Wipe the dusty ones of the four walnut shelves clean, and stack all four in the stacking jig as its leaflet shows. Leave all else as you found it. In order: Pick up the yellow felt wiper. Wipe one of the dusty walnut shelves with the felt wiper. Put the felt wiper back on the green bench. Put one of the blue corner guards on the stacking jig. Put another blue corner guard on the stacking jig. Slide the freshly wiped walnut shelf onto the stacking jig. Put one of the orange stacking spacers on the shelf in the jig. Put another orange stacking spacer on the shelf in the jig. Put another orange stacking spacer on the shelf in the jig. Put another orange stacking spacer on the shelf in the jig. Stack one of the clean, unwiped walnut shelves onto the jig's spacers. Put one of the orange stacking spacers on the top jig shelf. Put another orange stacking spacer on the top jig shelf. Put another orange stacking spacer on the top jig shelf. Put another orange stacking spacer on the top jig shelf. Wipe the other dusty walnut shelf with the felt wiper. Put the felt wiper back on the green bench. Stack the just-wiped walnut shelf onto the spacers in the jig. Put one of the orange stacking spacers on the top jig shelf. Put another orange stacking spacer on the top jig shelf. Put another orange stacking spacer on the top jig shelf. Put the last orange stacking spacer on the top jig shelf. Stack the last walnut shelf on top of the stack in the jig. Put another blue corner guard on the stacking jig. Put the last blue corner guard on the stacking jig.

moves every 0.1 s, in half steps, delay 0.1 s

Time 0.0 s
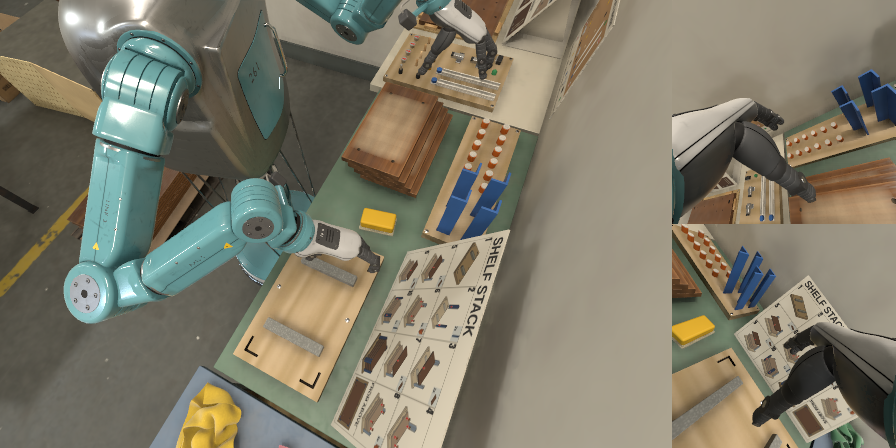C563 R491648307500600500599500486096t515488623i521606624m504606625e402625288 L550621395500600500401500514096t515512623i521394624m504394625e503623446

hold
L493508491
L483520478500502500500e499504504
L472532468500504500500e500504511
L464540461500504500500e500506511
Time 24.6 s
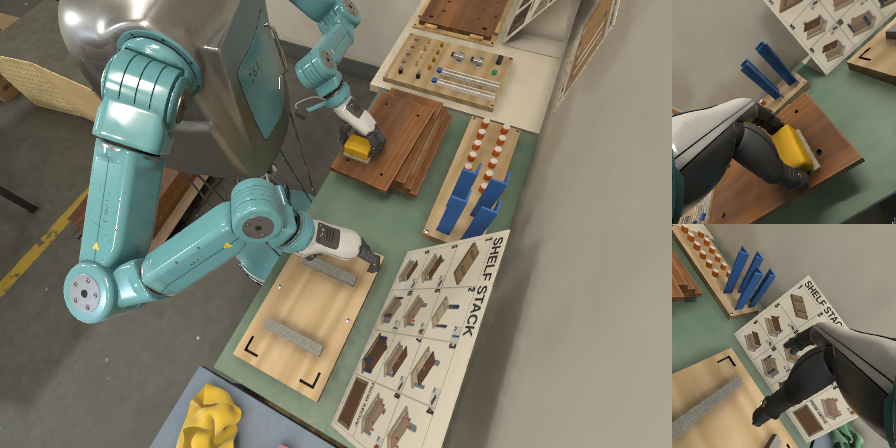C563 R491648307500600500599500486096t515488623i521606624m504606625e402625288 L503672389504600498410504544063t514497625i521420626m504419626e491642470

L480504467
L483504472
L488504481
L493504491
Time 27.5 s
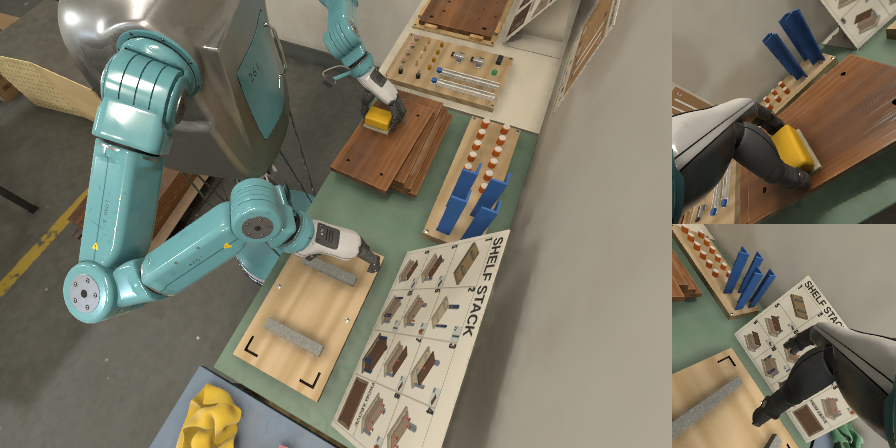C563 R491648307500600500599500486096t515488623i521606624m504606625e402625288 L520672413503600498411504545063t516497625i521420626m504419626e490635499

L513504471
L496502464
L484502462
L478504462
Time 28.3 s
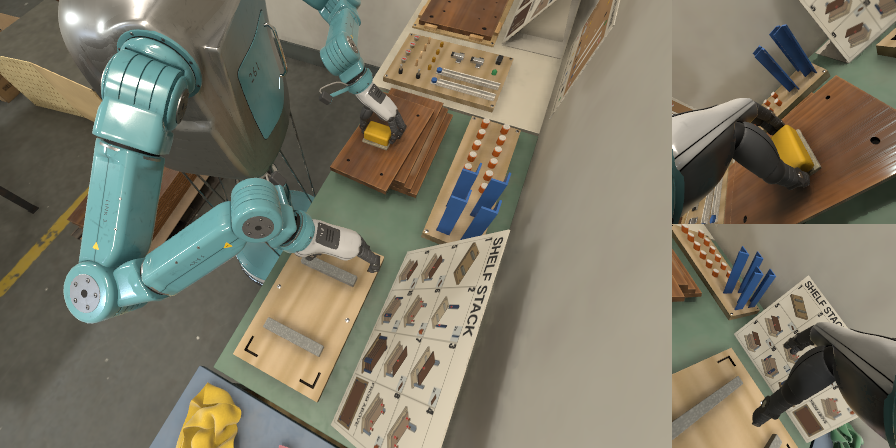C563 R491648307500600500599500486096t515488623i521606624m504606625e402625288 L516672400503600498410504544063t515497625i521420626m504419626e492639486

L476504461
L476504461
L474504460
L476504461
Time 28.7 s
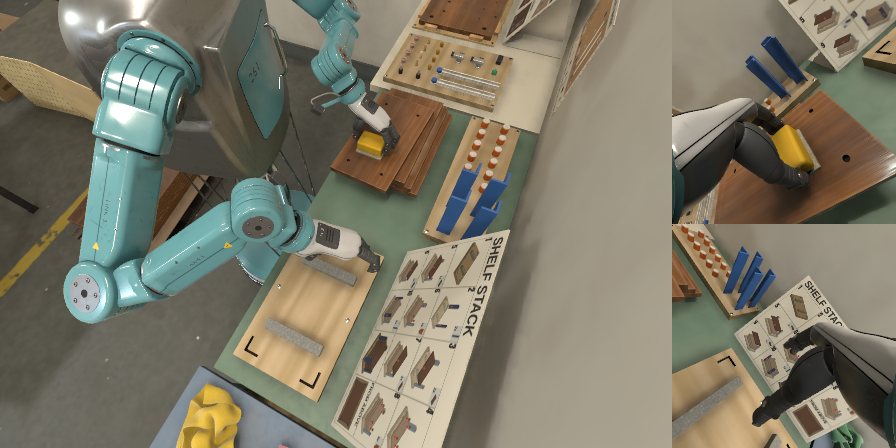C563 R491648307500600500599500486096t515488623i521606624m504606625e402625288 L511672391503600498410504544063t515497625i521420626m504419626e492641475

L476504461
L476504461
L476504461
L477504464
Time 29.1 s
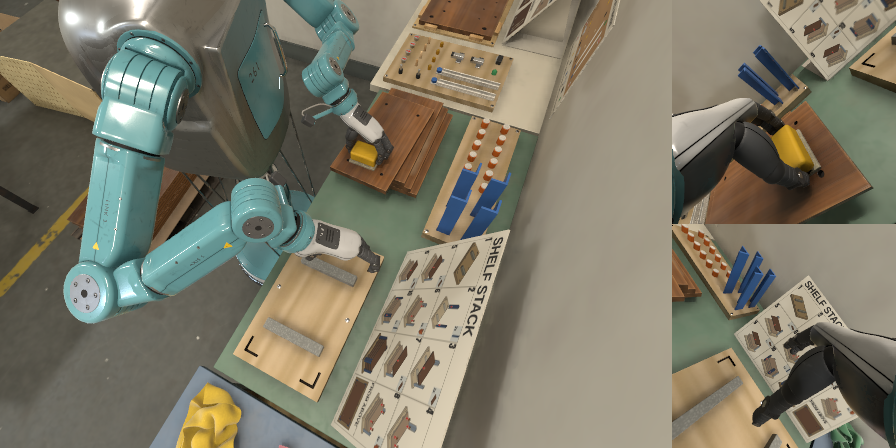C563 R491648307500600500599500486096t515488623i521606624m504606625e402625288 L507672384503600498410504544063t515497625i521420626m504419626e491643468

L480504467
L484504475
L487504482
L493504491
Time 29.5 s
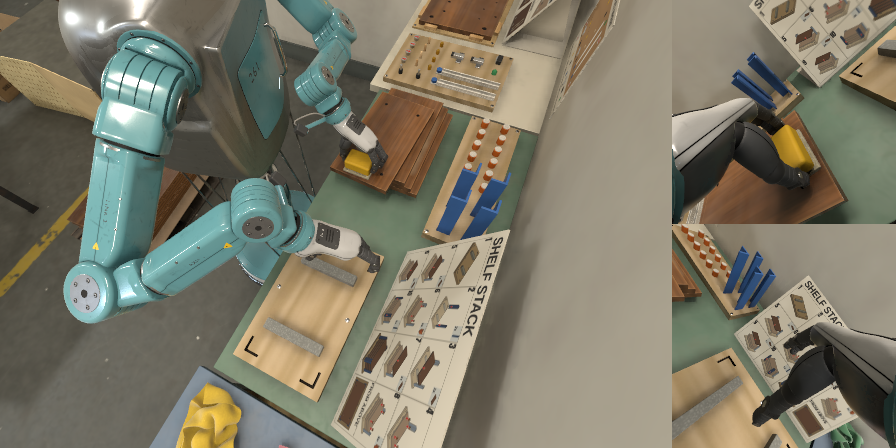C563 R491648307500600500599500486096t515488623i521606624m504606625e402625288 L503672378503600498410504544063t515497625i521420626m504419626e489644461

hold
L499504497
hold
L500496500
L500480500
L503464493500498500500
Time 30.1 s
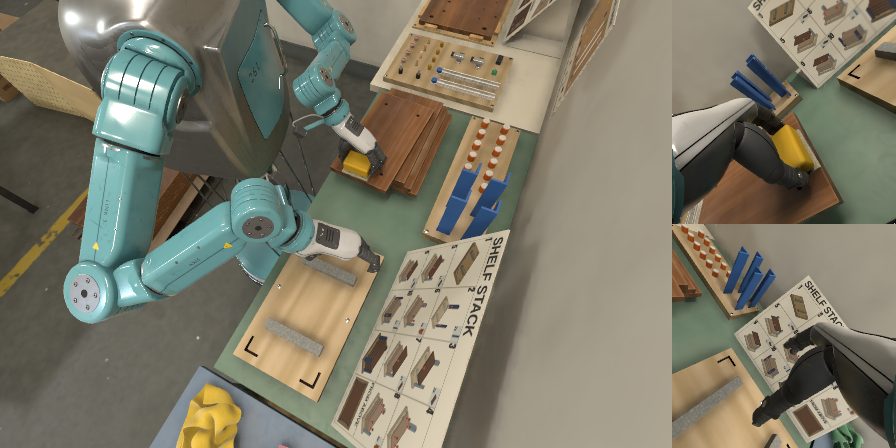C563 R491649306500600500599500486096t515488623i521606624m504606625e402625288 L503672378503600498411504545063t515497625i521420626m504419626e489643460

L508460473500496500500
L516470453500494500500e521468446
L524488432500490500500e531448435
L531502420500488500500e532434427
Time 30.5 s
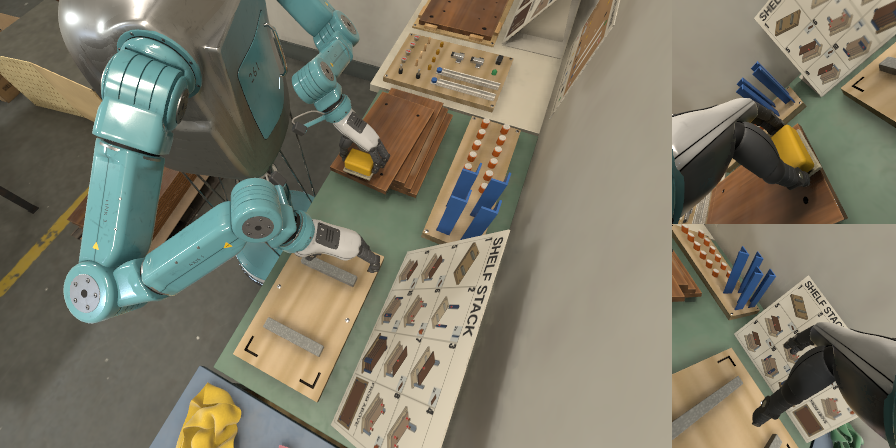C563 R491648307500600500599500486096t515488623i521606624m504606625e402625288 L505665372503600498409504542063t515497625i521420626m504419626e491640453

L534508417500488500500e525430424
L532514422500488500500e511436425
L526528437500488500500e491462439
L519544456498490499500e478492455
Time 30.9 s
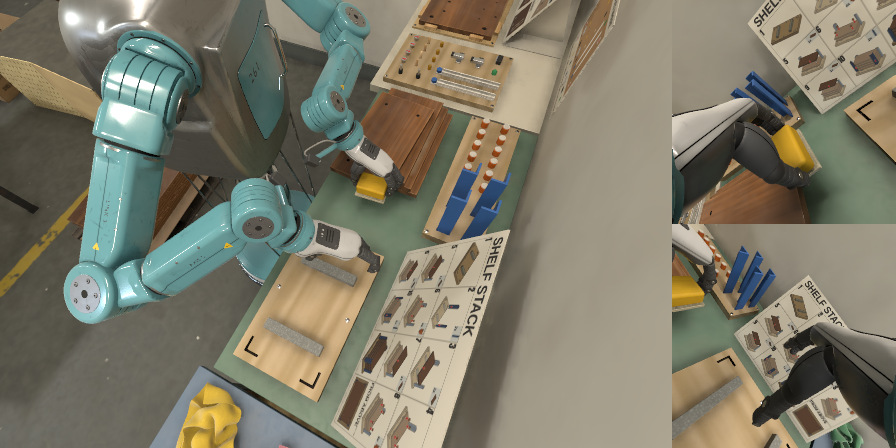C563 R491648306500600500599500486096t515488623i521606624m504606625e402625288 L512668354503600500406503533063t515497625i521420626m504419626e495624434

L510564478498492499500e474516477
L504578495498494499500e473526492
L500580500498496499500e474528496
L498572499e474524495
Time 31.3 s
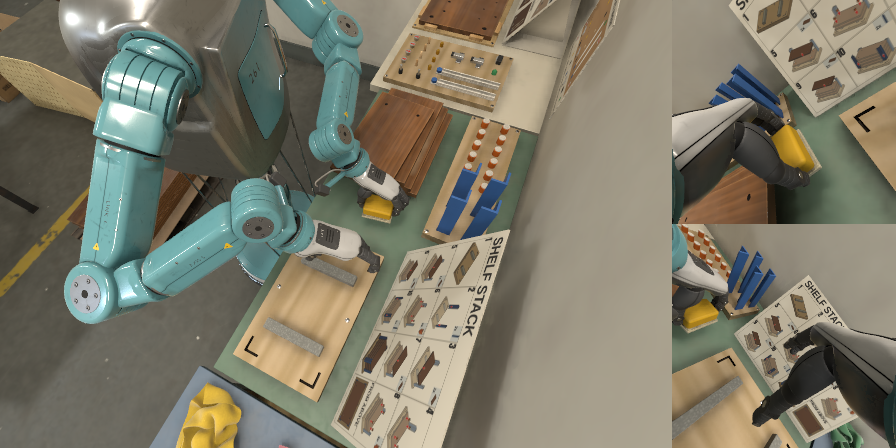C563 R491648307500600500599500486096t515488623i521606624m504606625e402625288 L514681349503600500404503527063t515497625i521420626m504419626e490628430

L498558499500498500500e478518491
L498538499e484510492
L500520500500498500500
hold
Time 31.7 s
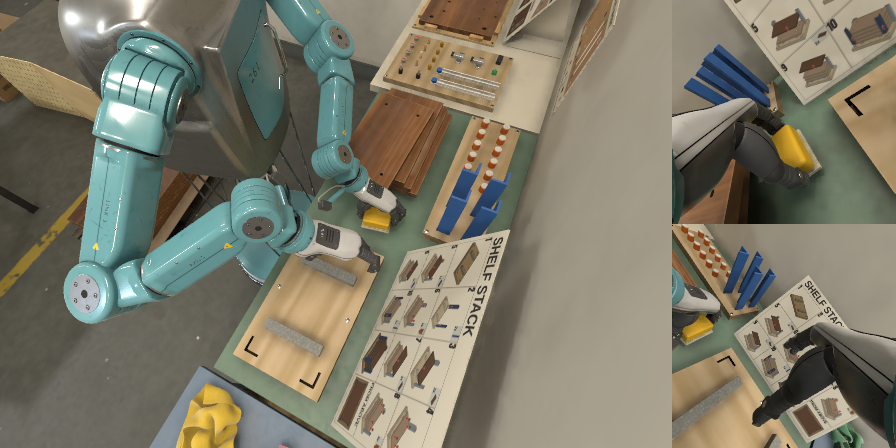C563 R491648306500600500599500486096t515488623i521606624m504606625e402625288 L514692349503600500403503526063t515497625i521420626m504419626e486631428

hold
hold
L500502500
L499508502
L499510502
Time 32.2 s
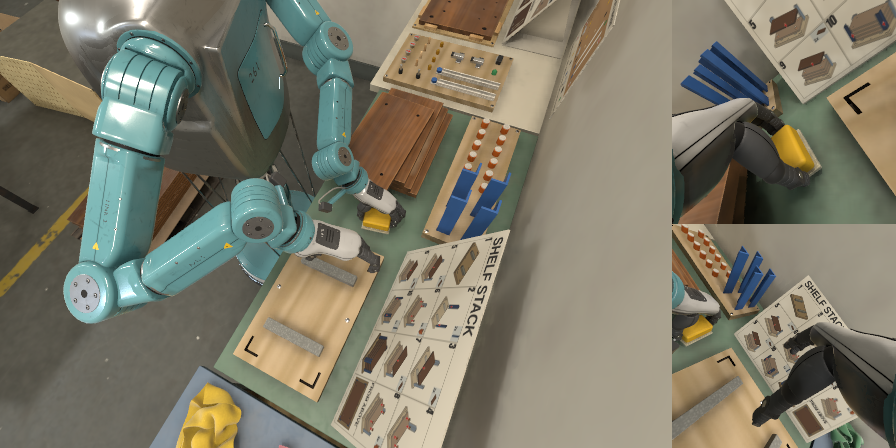C563 R491648307500600500599500486096t515488623i521606624m504606625e402625288 L514693349503600500403503525063t515497625i521420626m504419626e486631428

L500510500e503498499
L500508500e503496499
L500506500e502498501
L499506502e500498500
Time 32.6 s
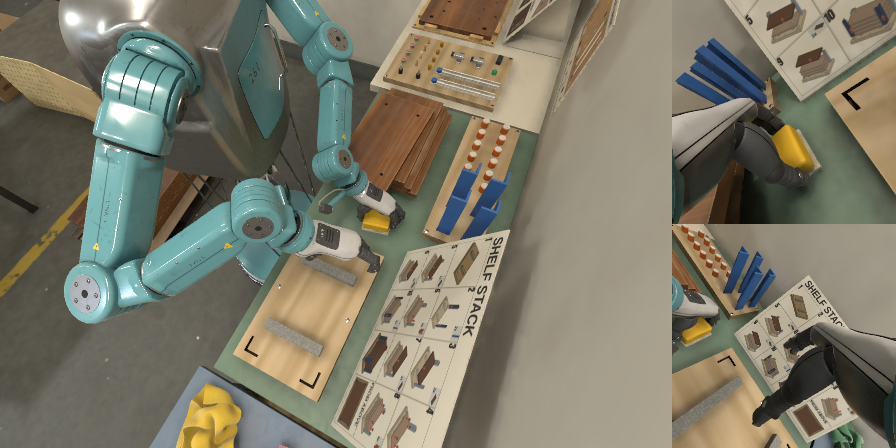C563 R491648306500600500599500486096t515488623i521606624m504606625e402625288 L514695349503600500403503525063t515497625i521420626m504419626e486631428

L500506500e503496499
Le503494499
L500500500
hold
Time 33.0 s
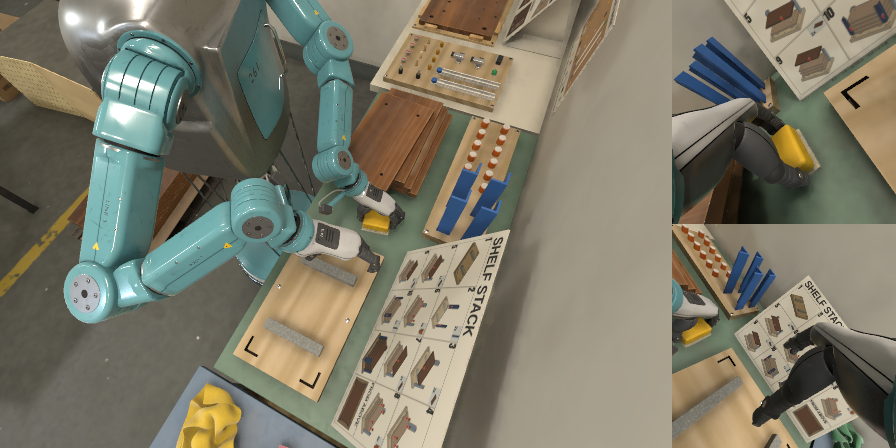C563 R491648307500600500599500486096t515488623i521606624m504606625e402625288 L514695349504600499403504525063t515497625i521420626m504419626e486630428

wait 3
L500500500
Lt500487500i500509499m500504499
Lt500499500i500501500m500501500
Lt500501500i500499500m500499500
Lt500501500i500498500m500498500
Lt500501500i500498500m500498500
Lt500502500i500498500m500497500
Lt500508500i500489500m500489500
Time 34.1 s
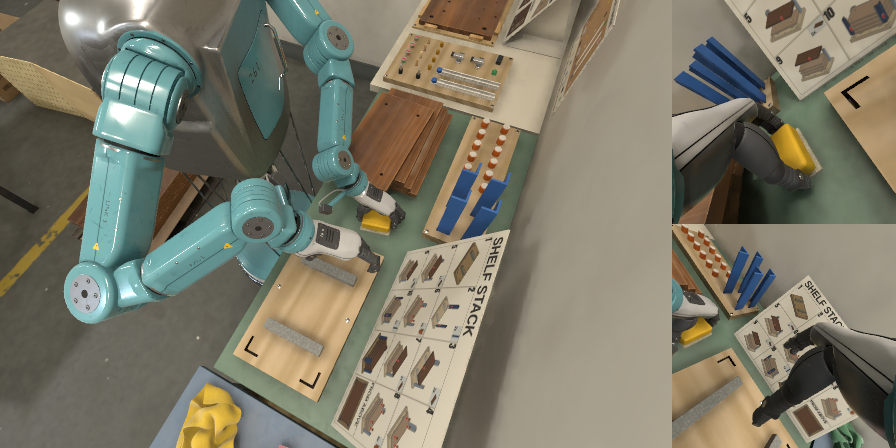C563 R491648307500600500599500486096t515488623i521606624m504606625e402625288 L514695350503600500403503525068t515500625i521417626m504417626e486630428

Lt500513498i500481499m500482499
Lt500509498i500481498m500481499
hold
hold
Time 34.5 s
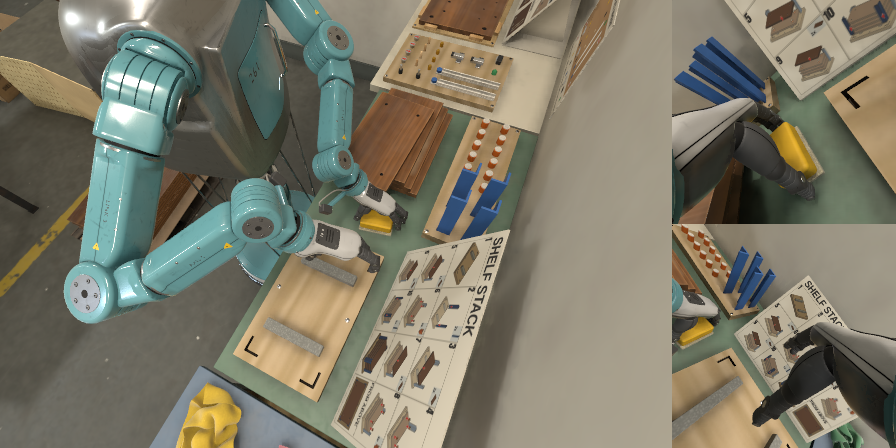C563 R491648307500600500599500486096t515488623i521606624m504606625e402625288 L514695350503600500403503525096t515511623i521399625m504399625e486630428

hold
Li500499500
hold
hold
hold
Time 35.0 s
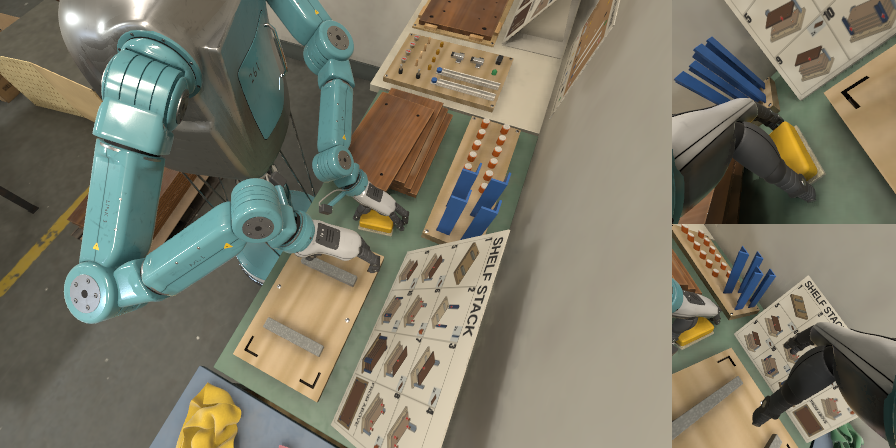C563 R491648307500600500599500486096t515488623i521606624m504606625e402625288 L514695349503600500403503525096t515512623i521394624m504394625e486630428

hold
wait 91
Rt500504501i500495501m500495500 L501480503e500508511
Rt500510501i500490501m500489500 L501458503
Rt500511501i500487501m500488500 L500434504498500499500
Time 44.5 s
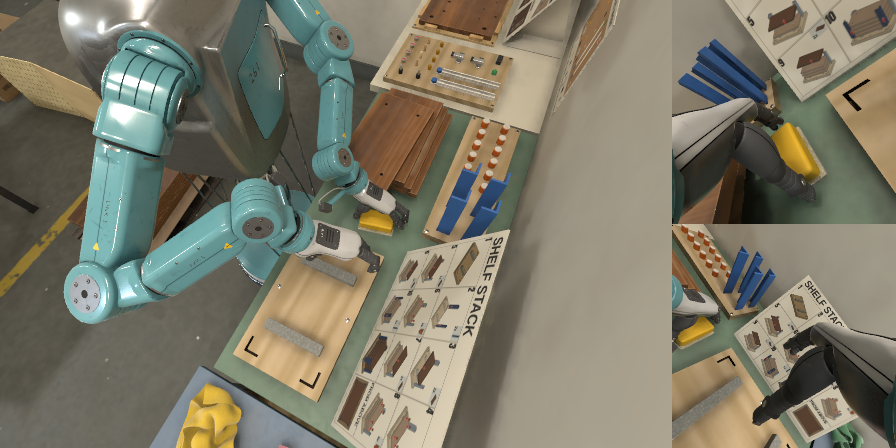C563 R491648307500600500599500486092t515493624i521599626m504601625e402625288 L514691350503600499403503525096t515512623i521394624m504394625e487631429

Rt500513500i500488500m500488500 L499418504
Rt500511500i500489500m500488500 L499410502
Rt500512500i500489500m500488500 L502412505e528468504
Rt500512500i500489500m500488500 L503422516500502500500e535466515
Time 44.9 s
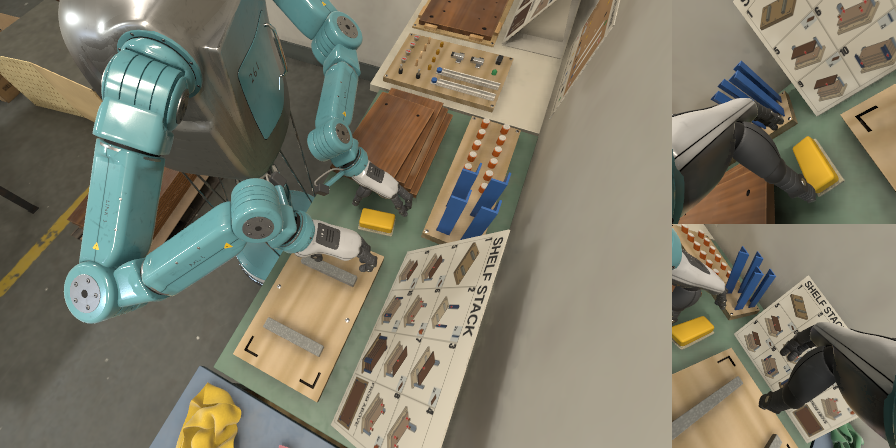C563 R491649306500600500599500486062t515508624i521584626m504585625e402625288 L514673351504600498403504525096t515512623i521394624m504394625e493626432

Rt500511500i500489500m500488500 L503434531e540470530
Rt500510500i500488500m500488500 L507454554497504501500e548472553
Rt500509500i500487500m500488500 L511472573496504505500e548480576
Rt500510500i500494500m500489500 L515482585496506505500e541492590
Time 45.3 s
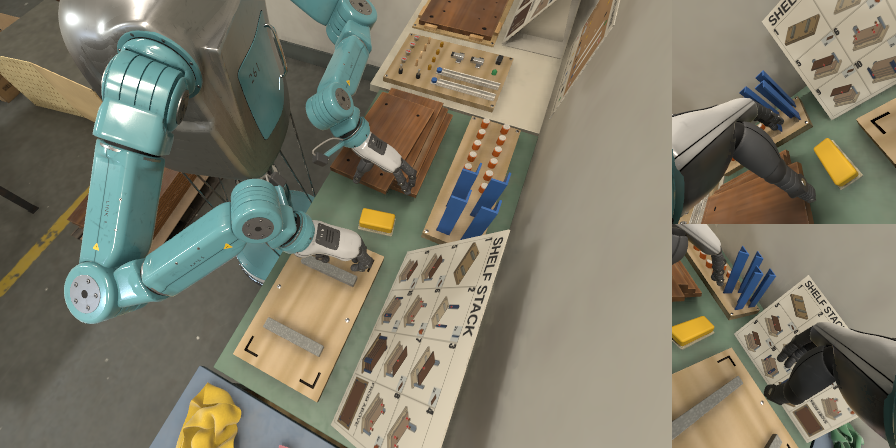C563 R491648306500600500599500486034t515521625i521569626m504570625e402625288 L515662361503600496404504528096t515512623i521394624m504394625e503620443

R503500503t500510500i500494500m500495500 L515486589496506505500e531500598
R519496512500502500500t500502499i500495499m500499499 L521488591496506505500e524500601
R536494522500506500500t501510497i500489497m500495498 L523488590495506507500e514500604
R553490531500508500500t500501500i500499500m500499500 L523490586498506506500e504506598
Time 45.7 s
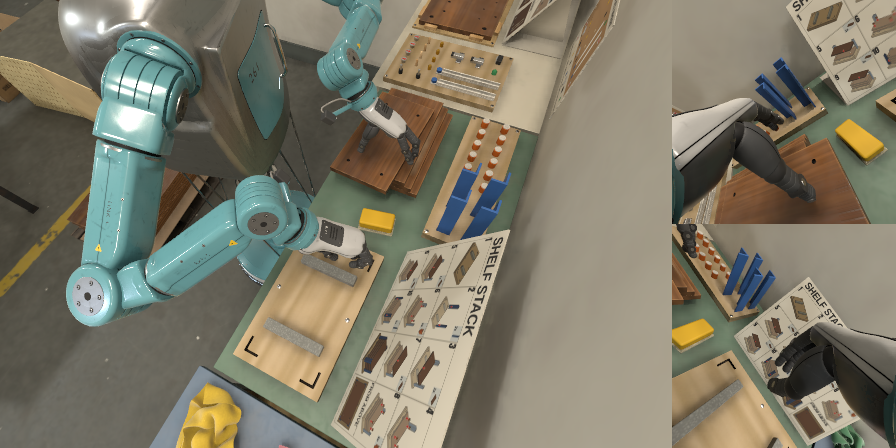C563 R495648309500600500599500484017t515529624i521560625m504563625e408623285 L519659380499600492405502532096t515512623i521394624m504394625e508620464

R562488534500510500500t501508498i500496499m500498499 L519494580498504506500
R566488534500510500500t501515495i499492497m500496498e598504495 L520496576496504505500
R569490539500512500500t500498501i500502501m500501501e605544523 L524498578494504504500
R574492547501510498500t500500501i500501501m500500501e613554541 L527500581495506502500
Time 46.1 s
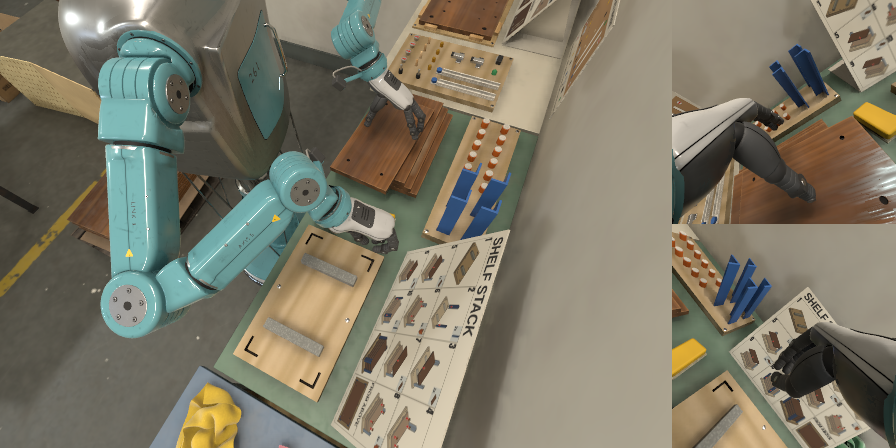C563 R509646316499600500597501476003t516540621i520555623m504560624e428623284 L523658397496599489407500536096t515512623i521394624m504394625e506620484

R580492550501510498500t499491503i501508502m500503502 L527504587494506504500
R581490550500512500500 L528506590494504504500
R580488548498512499500 L528508590492504503500
R578490547499512497500 L528510590492506503500
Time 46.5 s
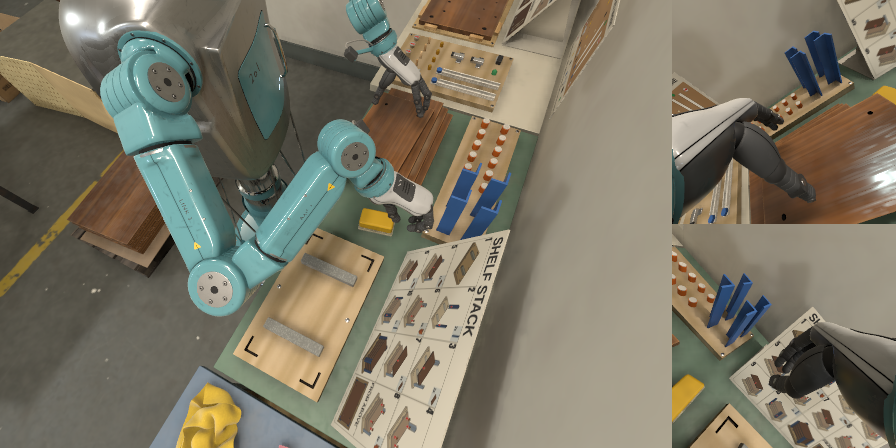C563 R526644327499600500595501468016t515532624i521563625m504563625e452630295 L529659415493599485408500539096t515512623i521394624m504394625e499617505

R577494544499512497500 L526512589492506503500e450468586
R579500541500510500500 L527512587492504503500e452466576
R582510538500510500500 L525510580493504502500e455470562
R583516536501508498500 L522508566495504502500
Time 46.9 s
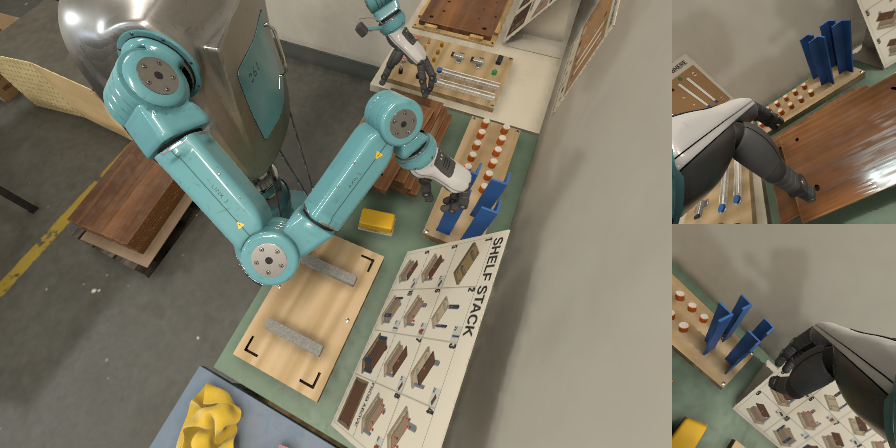C563 R543644336499600500592501461017t515531624i521563625m504563625e469630308 L534661433491597480410500543096t515512623i521394624m504394625e489611522

R575516533499508497500 L519504550497504503500
R564514529499508497500 L513502533497502501500
R550510521 L507502515
R534508513501502498500
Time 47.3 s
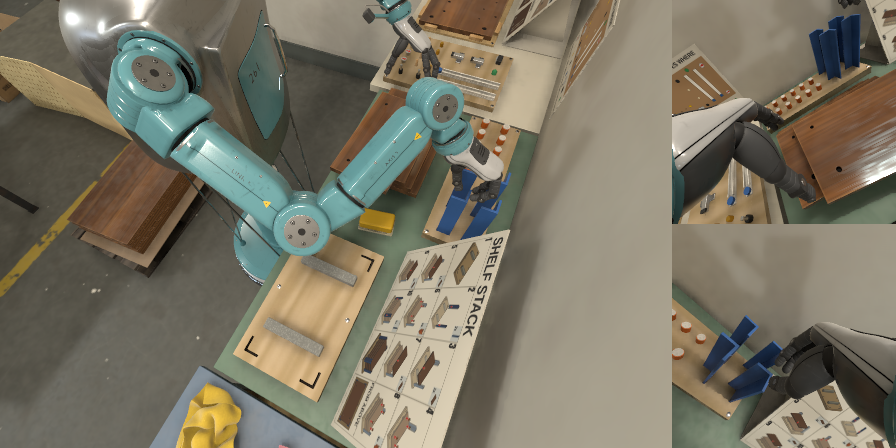C563 R557647342499600499590500456017t515531624i521563625m504563625e478628318 L538662441489597478410500544096t515512623i521394624m504394625e485608526

R515504506501502498500
hold
hold
hold
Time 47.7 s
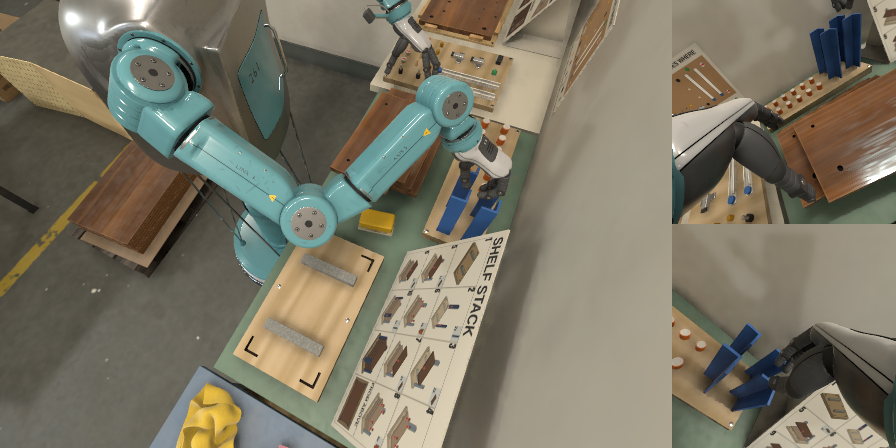C563 R559647343500600499589500455017t515531624i521563625m504563625e479627319 L537662441489597478410500544096t515512623i521394624m504394625e485608526

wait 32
R500502500
R500508500
R500512500
R500512500
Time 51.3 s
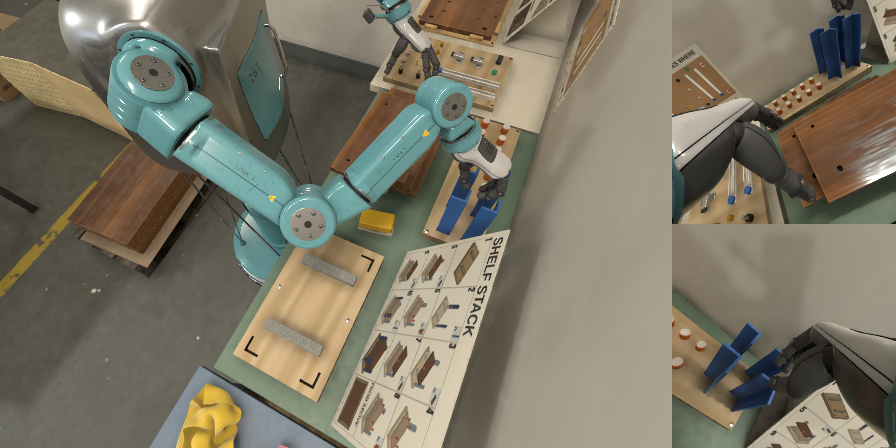C563 R559648343500600499589500455017t515531624i521563625m504563625e479628319 L537662441489597478410500544096t515512623i521394624m504394625e485608526

R500512500
R500512500
R500512500
R497512501502500501500
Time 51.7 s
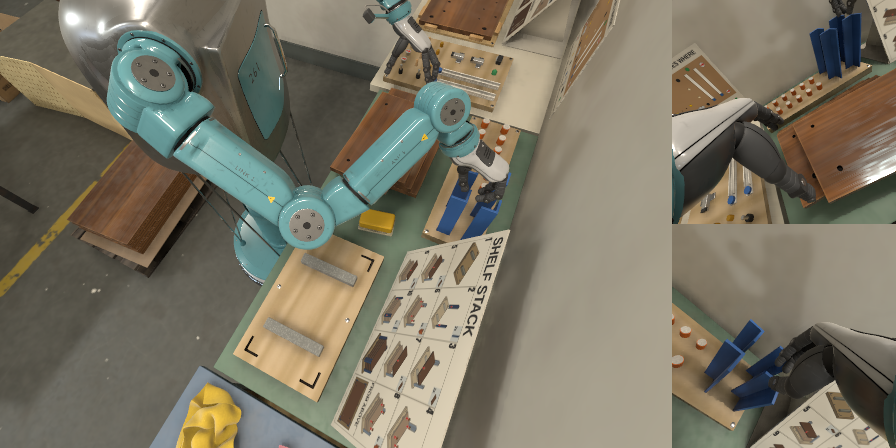C563 R559650343500600499589500455017t515531624i521563625m504563625e478629319 L537662441489597478410500544096t515512623i521394624m504394625e485608526

R497512501
R498512499
R500512500
R500512500
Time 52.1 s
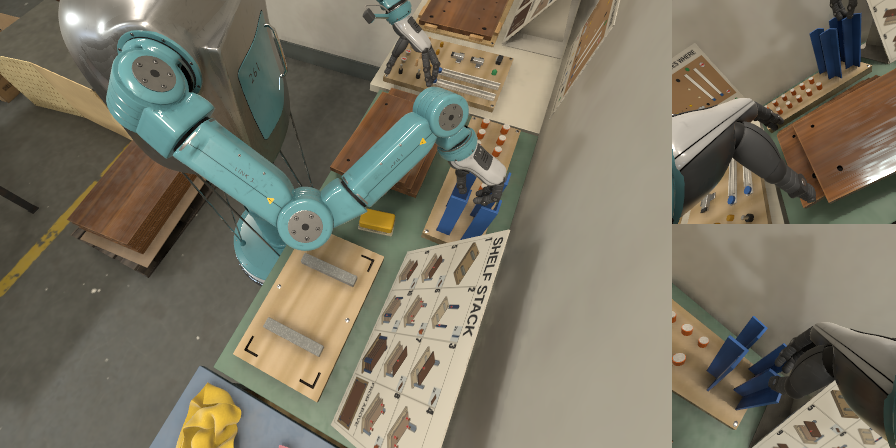C563 R558653343500600500589500455017t515531624i521563625m504563625e477630319 L537662441489597478410500544096t515512623i521394624m504394625e485608526

R499512502
R498512499
R498512499
R500510500
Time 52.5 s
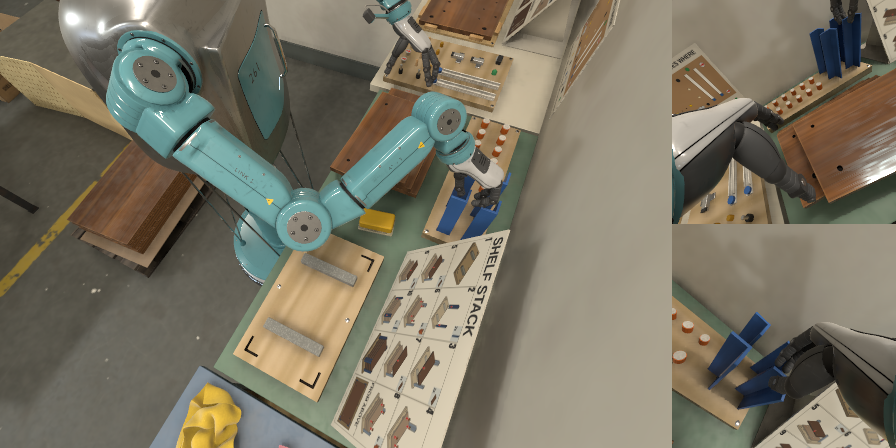C563 R558656343500600500589500455017t515531624i521563625m504563625e476631319 L537662441489597478410500544096t515512623i521394624m504394625e485608526

R500506500
hold
hold
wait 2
Rm500498500
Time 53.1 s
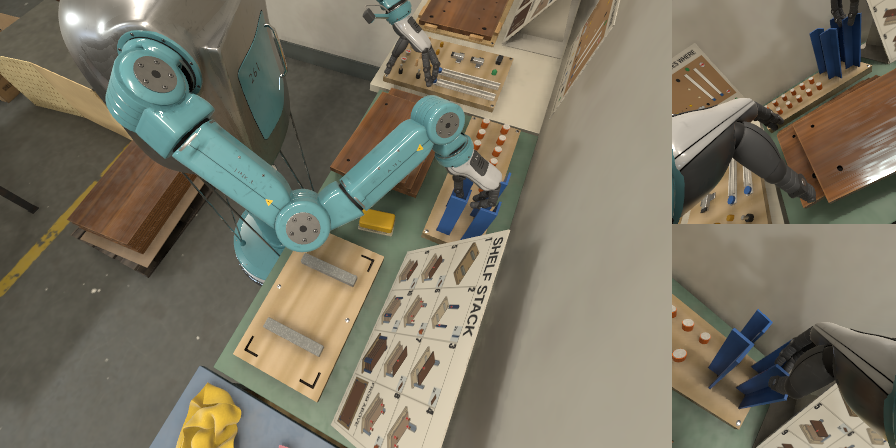C563 R558657343500600500589500455017t515531624i521563625m504563625e476632319 L537662441489597478410500544096t515512623i521394624m504394625e485608526

Rt500504500i500496500m500495500
Rm500494500
Rt500504500i500495500m500494500
Rt500504500i500495500m500494500
Ri500495500m500494499
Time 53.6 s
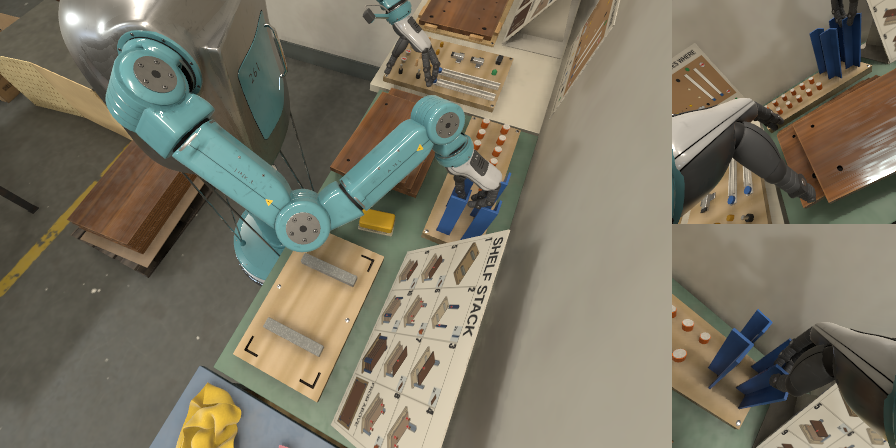C563 R558657343500600500589500455008t515535624i521559625m504557626e476632319 L537662441489597478410500544096t515512623i521394624m504394625e485608526

Rt500504500i500495500
Rt500499500i500495500m500500499
Rt500507498i499496499m500497499
Rt502518493i499491495m500493497
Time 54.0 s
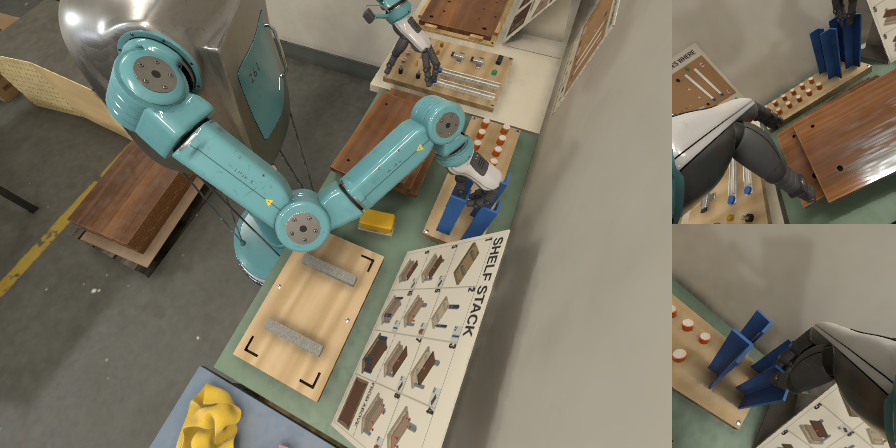C563 R558657343500600500589500455003t515536625i522553626m504554625e476632319 L537662441489597478410500544096t515512623i521394624m504394625e485608526

Rt503527488i498485492m501490495
Rt503527488i499484492m501490495
hold
hold
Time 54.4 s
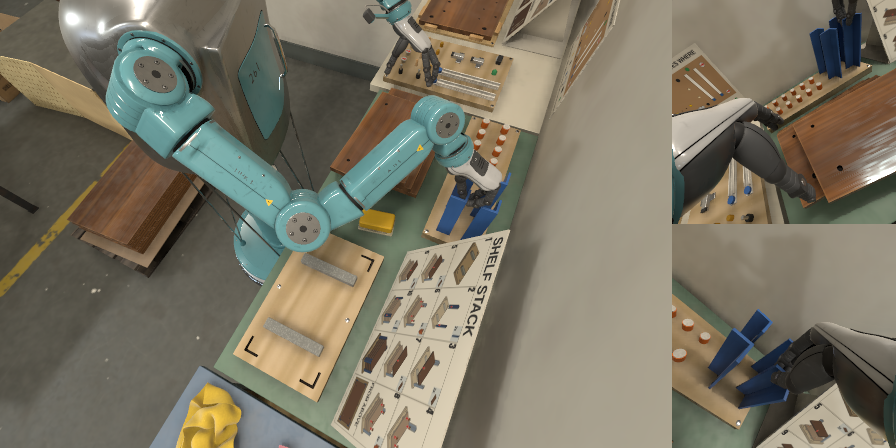C563 R558657343500600500589500455000t516538624i526552624m504553625e476632319 L537662441489597478410500544096t515512623i521394624m504394625e485608526

Ri492487494
Rt502528487
hold
Ri498484492
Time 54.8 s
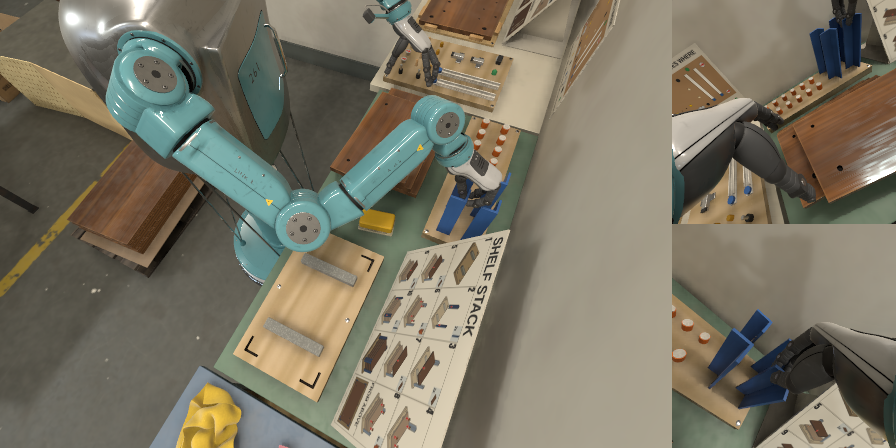C563 R558657343500600500589500455000t515538624i521553625m504552625e476632319 L537662441489597478410500544096t515512623i521394624m504394625e485608526

hold
hold
hold
hold
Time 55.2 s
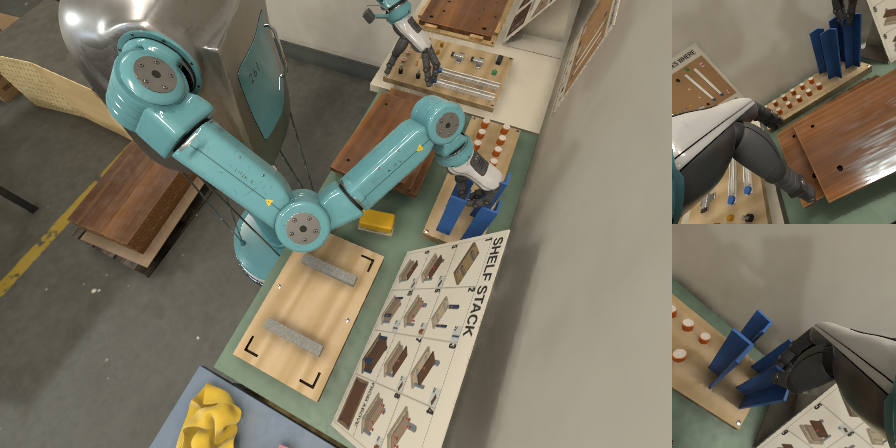C563 R558657343500600500589500455000t515538624i521552625m504552625e476632319 L537662441489597478410500544096t515512623i521394624m504394625e485608526

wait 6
R500498500
R500494500
R502488501
R502486501
R503488499
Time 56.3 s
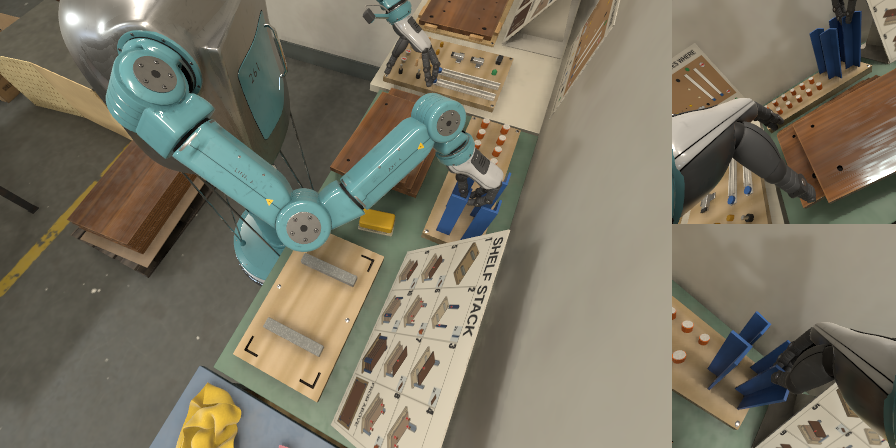C563 R558655343500600500589500455000t515538624i521552625m504552625e476631319 L537662441489597478410500544096t515512623i521394624m504394625e485608526

R501488498
R500486500
R500486500
R500486500
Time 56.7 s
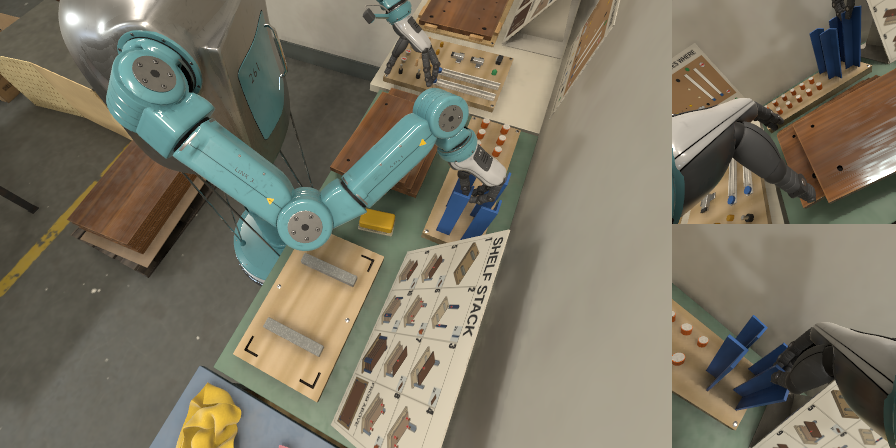C563 R558653343500600500589500455000t515538624i521552625m504552625e477630319 L537662441489597478410500544096t515512623i521394624m504394625e485608526

R500488500m501489494
R500488500
R499488502
R499486502
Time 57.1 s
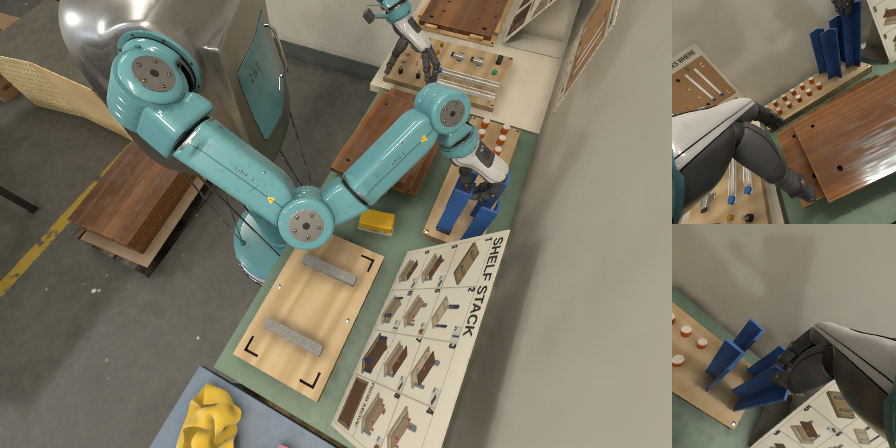C563 R558650343500600500589500455000t515538624i521552625m505552625e478629319 L537662441489597478410500544096t515512623i521394624m504394625e485608526

R500488500
R500488500
R500488500
R500486500
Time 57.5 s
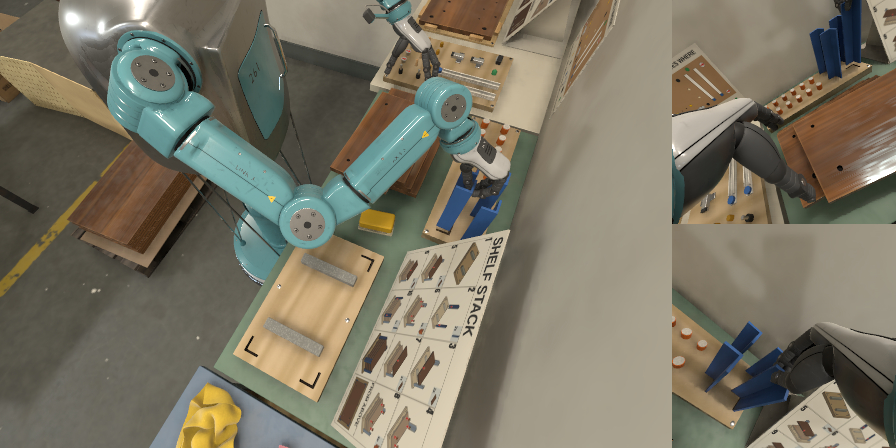C563 R558647343500600500589500455000t515538624i521552625m505552625e479628319 L537662441489597478410500544096t515512623i521394624m504394625e485608526

R500486500
R502488501
R502488501
R501490498
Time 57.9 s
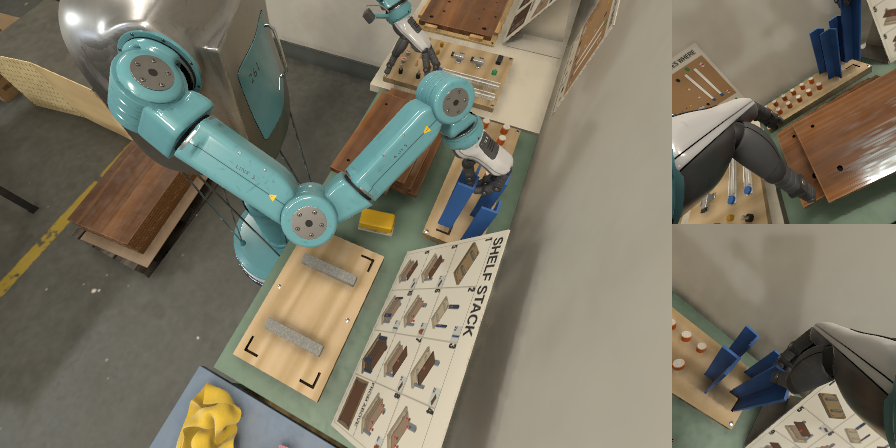C563 R559644343500600500589500455000t515538624i521552625m505552625e480627320 L537662441489597478410500544096t515512623i521394624m504394625e485608526

hold
R500498500
Re500494494
hold
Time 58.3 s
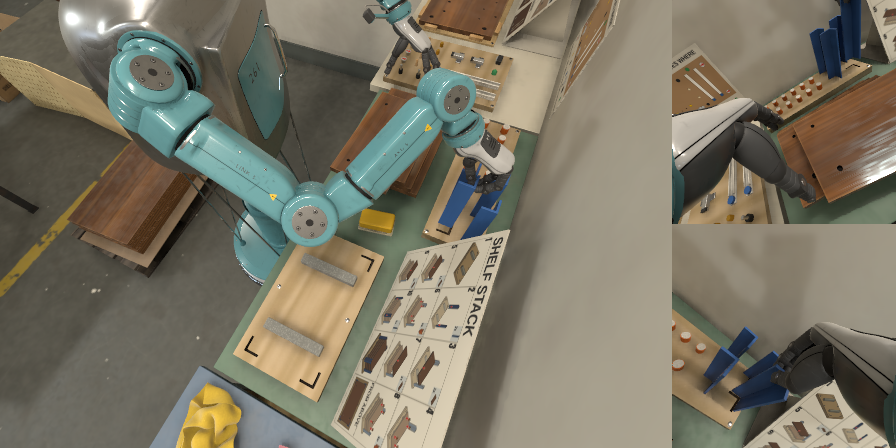C563 R559644343500600500589500455000t515538624i521552625m505552625e480626319 L537662441489597478410500544096t515512623i521394624m504394625e485608526

hold
R500500500
hold
hold
Rt504527488i498485493
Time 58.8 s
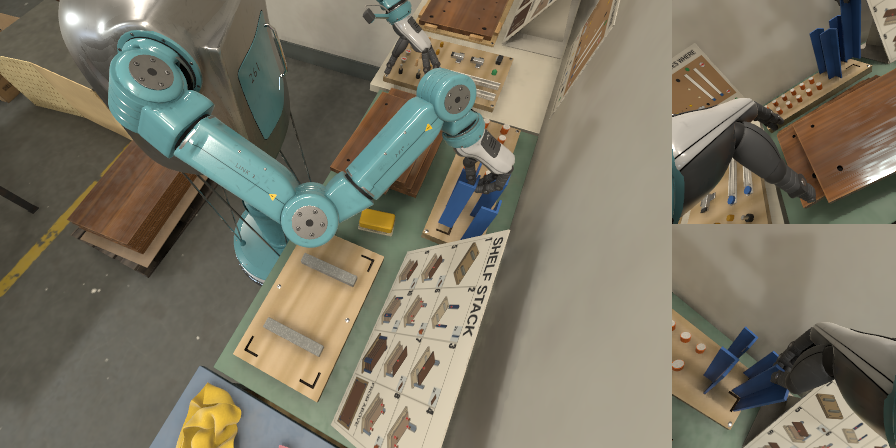C563 R559644343500600500589500455000t515538624i521552625m505552625e480626319 L537662441489597478410500544096t515512623i521394624m504394625e485608526

hold
hold
hold
hold
